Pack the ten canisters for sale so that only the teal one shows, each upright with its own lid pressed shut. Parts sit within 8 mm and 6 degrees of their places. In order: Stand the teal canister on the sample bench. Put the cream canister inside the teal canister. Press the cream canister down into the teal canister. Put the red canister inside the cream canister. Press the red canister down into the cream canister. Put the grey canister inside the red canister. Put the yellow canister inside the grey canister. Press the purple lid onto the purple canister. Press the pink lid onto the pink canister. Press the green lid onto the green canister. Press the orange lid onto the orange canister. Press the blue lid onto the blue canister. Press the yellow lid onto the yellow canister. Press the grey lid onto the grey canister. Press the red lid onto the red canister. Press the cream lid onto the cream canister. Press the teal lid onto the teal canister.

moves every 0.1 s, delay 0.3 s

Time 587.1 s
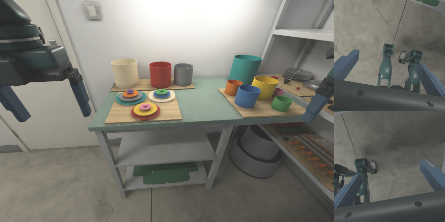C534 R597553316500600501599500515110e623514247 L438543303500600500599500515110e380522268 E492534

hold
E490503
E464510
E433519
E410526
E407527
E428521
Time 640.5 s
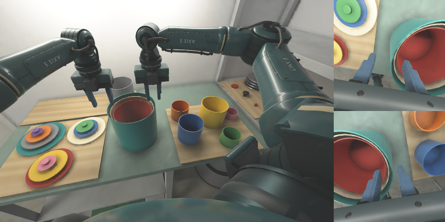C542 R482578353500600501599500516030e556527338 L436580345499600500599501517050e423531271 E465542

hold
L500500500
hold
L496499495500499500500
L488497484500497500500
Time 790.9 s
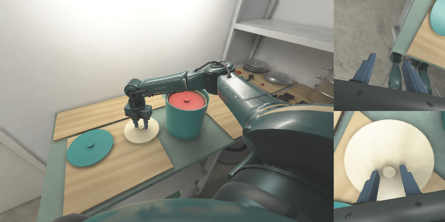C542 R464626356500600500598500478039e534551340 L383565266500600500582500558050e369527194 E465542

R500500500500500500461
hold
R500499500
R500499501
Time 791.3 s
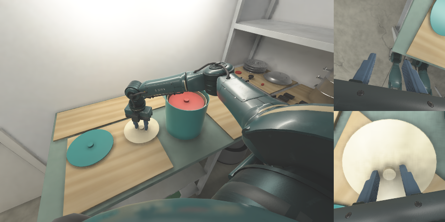C542 R464627356500600500598500478039e534551340 L383565266500600500582500558050e369527194 E465542

hold
hold
hold
hold
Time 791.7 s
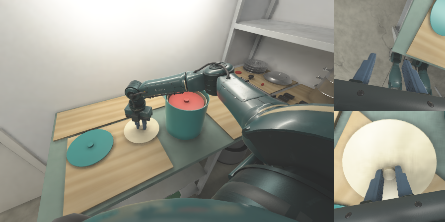C542 R464627356500600500598500478022e534551340 L383565266500600500582500558050e369527194 E465542

R500486500
R501471500
R503457501
R506450500
R506446502500499500500
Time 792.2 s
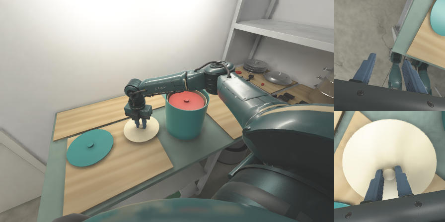C542 R464623356500600500598500478022e535550340 L383565266500600500582500558050e369527194 E465542

R506446502
R507446502
R510447502
R519453503500499500500e517478497
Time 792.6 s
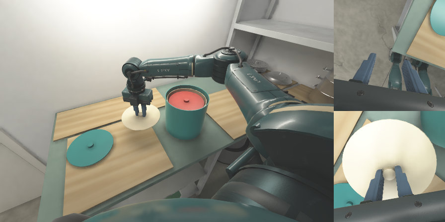C542 R466603357500600501598500479022e539542341 L383565266500600500582500558050e369527194 E465542

R529461504500498500500
R539474506500496500500
R544486507500495499500
R540495507500496499500
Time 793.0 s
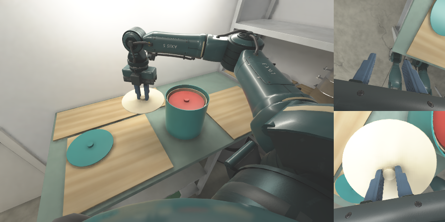C542 R472581358500600501598501480022e544532340 L383564266500600500582500558050e369526194 E465542

R530497506500497500500
R516499503
hold
R500500500
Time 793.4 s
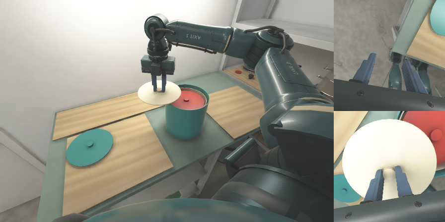C542 R489575361500600501599500486022e559530337 L383564266500600500582500558050e369526194 E465542

hold
R502500500
R511500502
R523501503
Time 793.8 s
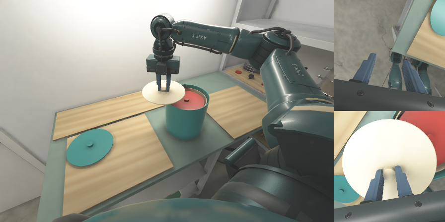C542 R492575361500600501599501487022e563530336 L383564266500600500582500558050e369526194 E465542

R534501505
R540500507
R540499508499500499500
R536501507
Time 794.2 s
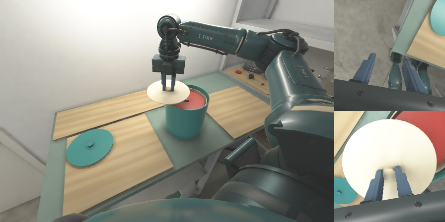C542 R498576362499600501599501487022e566531335 L383564266500600500582500558050e369526194 E465542

R524511505
R513520503
R505523501
R502520500
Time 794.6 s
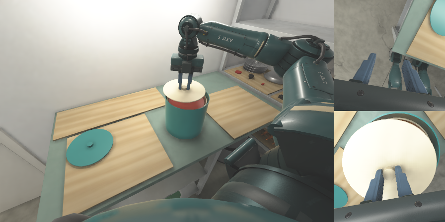C542 R514576365500600500599500487022e578533330 L383564266500600500582500558050e369526194 E465542

R502516499
R501511499
R500509500
R500509501
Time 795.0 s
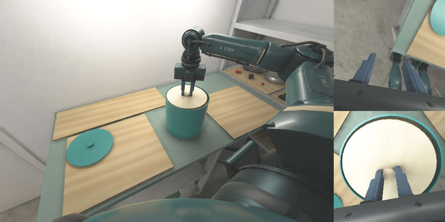C542 R516585366500600500599500487022e581536328 L383564266500600500582500558050e369526194 E465542

hold
hold
R501505500
R501502500e501498499
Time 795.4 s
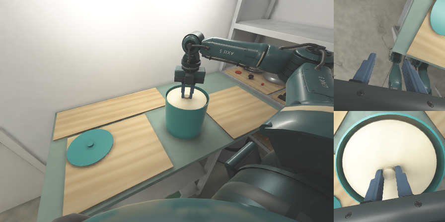C542 R516587366500600500599500487022e581537329 L383564266500600500582500558050e369527195 E465542

R501502500e501496499
hold
R501502500
hold
R501499500
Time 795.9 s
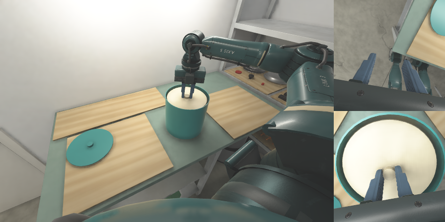C542 R516587365500600500599500487022e582536328 L383564266500600500582500558050e369526195 E465542

R501488501
R500476502
R494471503500501500500
R486476504500503500500
R474485507500508500500
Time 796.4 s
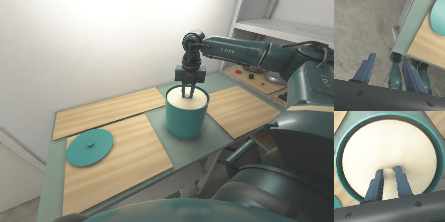C542 R517585365500600500599500487022e582535328 L383564266500600500582500558050e369526194 E465542

R465492509500511500500
R466496508500511500500
R474497505501508500500
R486498502501505500500
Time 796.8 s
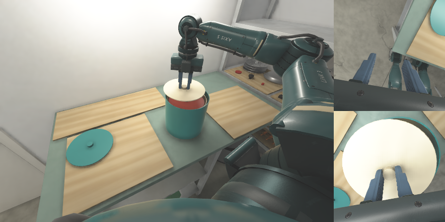C542 R511576367500600500598500481022e576532331 L383564266500600500582500558050e369526194 E465542

hold
hold
hold
hold
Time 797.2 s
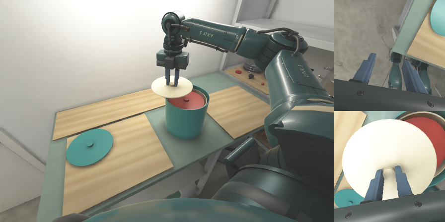C542 R500574370501600500595500469022e566531335 L383564266500600500582500558050e369526194 E465542

R514500497
R528501494
R536501492
R535503491
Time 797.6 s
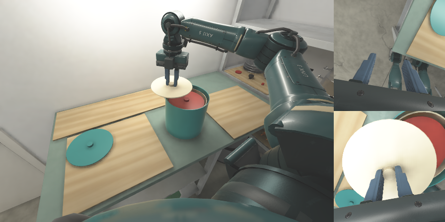C542 R500574370500600500595500469022e566531335 L383564266500600500582500558050e369526194 E465542

R526512493
R516521496
R507524498
R501522499
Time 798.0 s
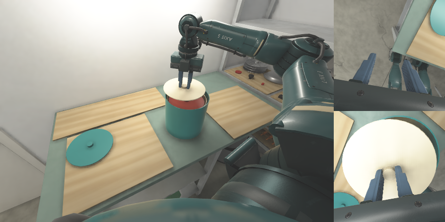C542 R514576366500600501595500469022e577533330 L383564266500600500582500558050e369526194 E465542

R499517499
R499512499
R499509500
R498511500
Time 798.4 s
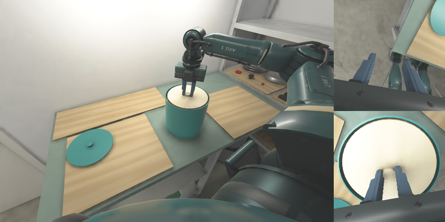C542 R517585366501600500595499469022e582536328 L383564266500600500582500558050e369526194 E465542

R498512500
R499511499
R499508499
R499505499
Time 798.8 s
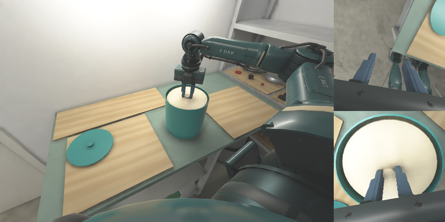C542 R517587366501600501595499469022e581537329 L383564266500600500582500558050e369526195 E465542

R499504499
hold
hold
hold
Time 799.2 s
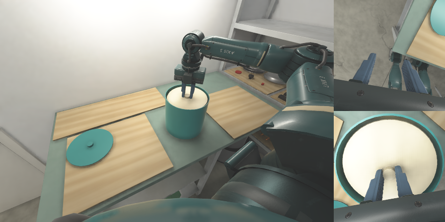C542 R516587365501600501595500469022e581537328 L383564266500600500582500558050e369526195 E465542

R500505500500500500500
R500509500e501498499
R500512500
R500515499500500500500
R499515499
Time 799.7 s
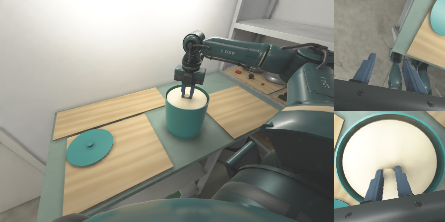C542 R516587365499600501595501469022e582537328 L383564266500600500582500558050e369526195 E465542

hold
hold
hold
hold
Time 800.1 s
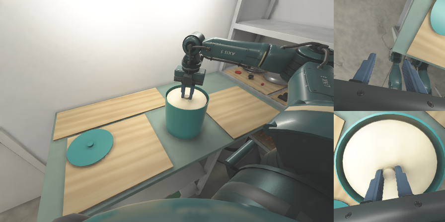C542 R516588366500600503595501469022e582536328 L383564266500600500582500558050e369527195 E465542

R500509499
R500503499
R500502499
hold
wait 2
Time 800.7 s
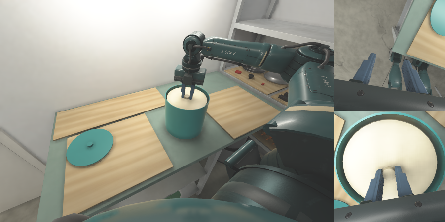C542 R516587365499600502595501469022e582536328 L383564266500600500582500558050e369526194 E465542

R500500500500500500500
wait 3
R500500500500500500514
R500500500500500500505
hold
R499490500
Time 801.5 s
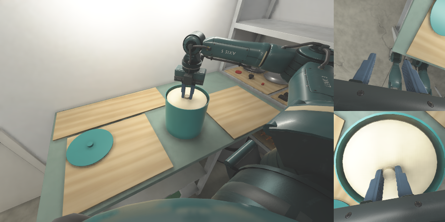C542 R516587365499600502595501469023e582536328 L383564266500600500582500558050e369526194 E465542

R498479500
R490477497500498500500
R479483491500496500500
R464490487500493500500
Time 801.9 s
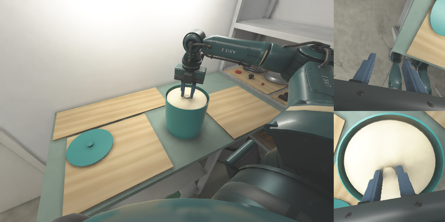C542 R516585365499600502595501469027e582536328 L383564266500600500582500558050e369526194 E465542

R451495485500491500511
R446500484499490499500
R446503483499490500500e457493516
R448507483500490500500
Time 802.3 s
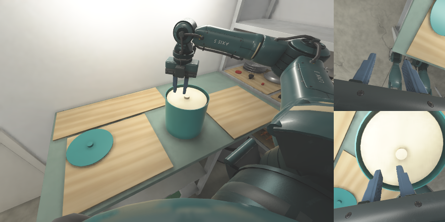C542 R505578361499600502597501476027e576533331 L383564266500600500582500558050e369526194 E465542

R449510483500491500500
R450516484500491500500
R450520486500491501500
R452522486500491500500
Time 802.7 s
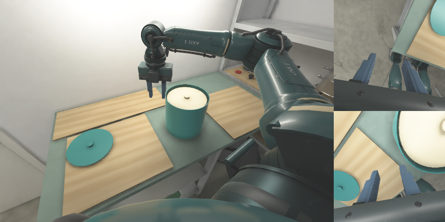C542 R483580354500600501600500490038e558531338 L383564266500600500582500558050e369526195 E465542

R453522485500491500500
R452524485500491500500
R452526485500491501500
R452525485500491501500e454510491
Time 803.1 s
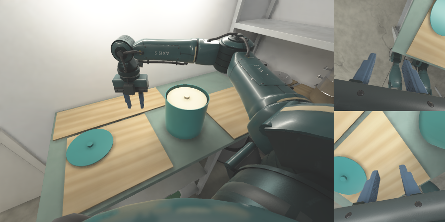C542 R462588348501600501600499503038e539533340 L383564266500600500582500558050e369526194 E465542

R453524485500491500500e453509487
R453523485500492500500
R453523485500492500500
R453523485500491501500
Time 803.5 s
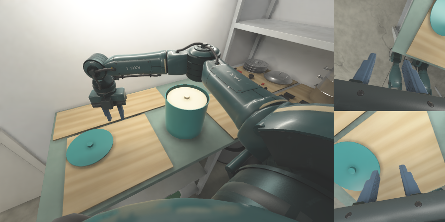C542 R442599341500600500599500516038e519538338 L383564266500600500582500558050e369526194 E465542

R454523483501491501500
R461519486501493500500
R470514490500494500500
R483508496
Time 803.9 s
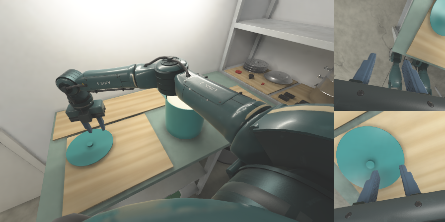C542 R422608334501600500596499529038e498543329 L383563266500600500582500558050e369526194 E465542

hold
hold
hold
R500510500 Le500495500
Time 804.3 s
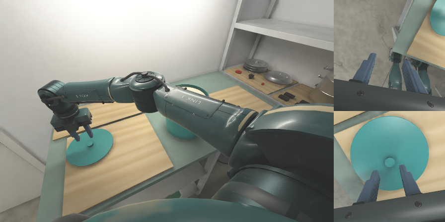C542 R411613330501600500594499535038e484548317 L383564266500600500582500558050e369526195 E465542

R500521499
R501527499
R501526500
R500518501501500501500
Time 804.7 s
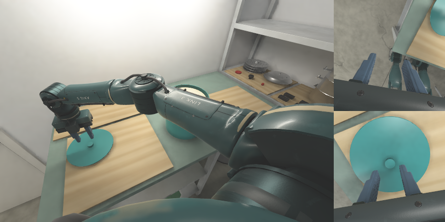C542 R411617330501600500594499535038e484550317 L383565266500600500582500558050e369527194 E465542

R500511500
R500505500
hold
R500500500
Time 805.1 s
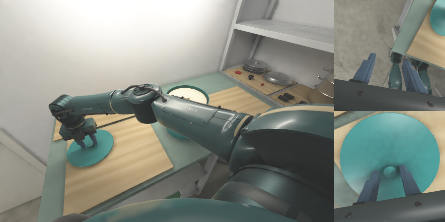C542 R411626330500600501594500535038e483555314 L383565266500600500582500558050e369527194 E465542

R500500500500500500461
R500500501
R500500502
hold
hold
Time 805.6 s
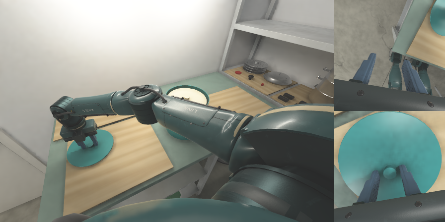C542 R411627330500600501594500535038e483555314 L383565266500600500582500558050e369527194 E465542

hold
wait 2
R502487501
R506473503500502500500
R519465510500506500500
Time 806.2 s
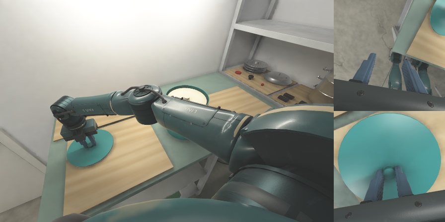C542 R411627331500600501594500535022e483555314 L383565266500600500582500558050e369527194 E465542

R531466514499511500500
R538466518499513500500
R538466519499514499500
R538465520500514499500
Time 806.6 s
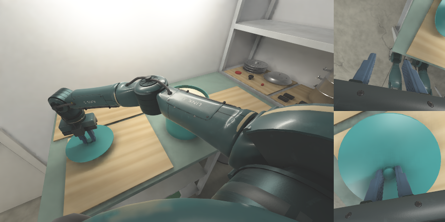C542 R415619333500600501595500532022e488550321 L383565266500600500582500558050e369527194 E465542

R540466520500514499500
R542467520500514500500
R543468519499514500500
R542468519499514500500
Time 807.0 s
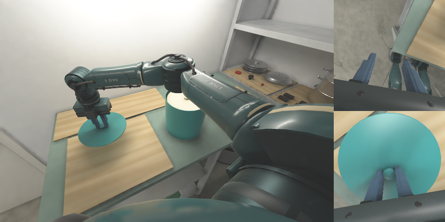C542 R430604340500600501599500512022e505542333 L383565266500600500582500558050e369527194 E465542

R542469519500514499500
R544472521500514499500
R546474523500514500500
R548478522499515500500
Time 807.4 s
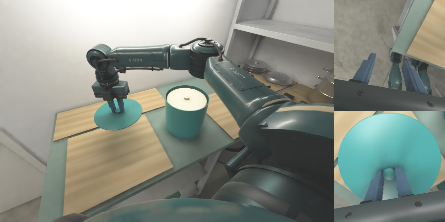C542 R448591349500600501600500492022e523535339 L383565266500600500582500558050e369527194 E465542

R549482520499516500500
R550488521500516499500e540495496
R550494522500517499500e539497494
R550497522500517499500e536499493
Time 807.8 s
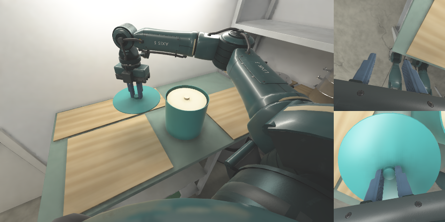C542 R467580358500600500596500472022e540531340 L383565266500600500582500558050e369527194 E465542

R548498520500516500500
R540498517500513500500
R529499513500510500500
R515499507
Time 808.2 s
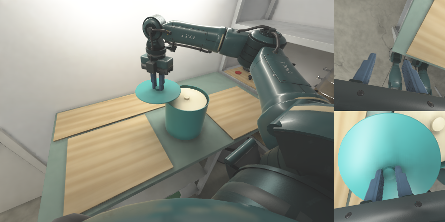C542 R488577367501600500586499449022e557530338 L383565266500600500582500558050e369527194 E465542

hold
hold
hold
hold
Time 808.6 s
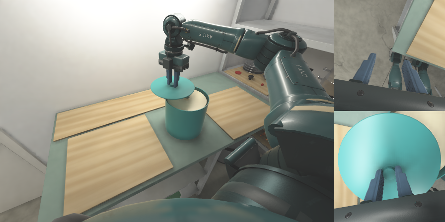C542 R501576372500600500578500437022e566531335 L383565266500600500582500558050e369527194 E465542

R513500494
R526500487
R533499483500501500500
R531501482
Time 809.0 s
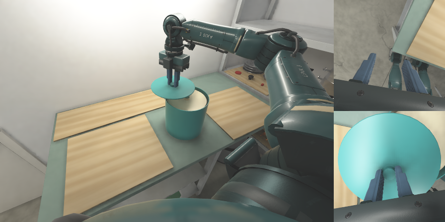C542 R501576372501600500578500437022e566531335 L383565266500600500582500558050e369527194 E465542

R522510487
R513518493
R505519498
R502515500
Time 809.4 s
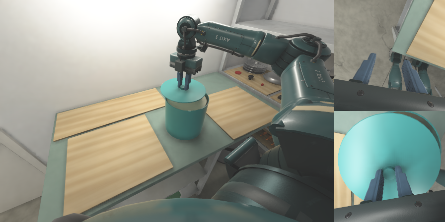C542 R513577366501600501577500436022e578533330 L383565266500600500582500558050e369527194 E465542

R500512501
R500511500
R500512499
R500516500
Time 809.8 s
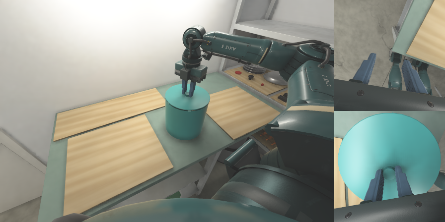C542 R516584365501600500577499436022e582535328 L383565266500600500582500558050e369527194 E465542

hold
hold
R500512500
R501509500
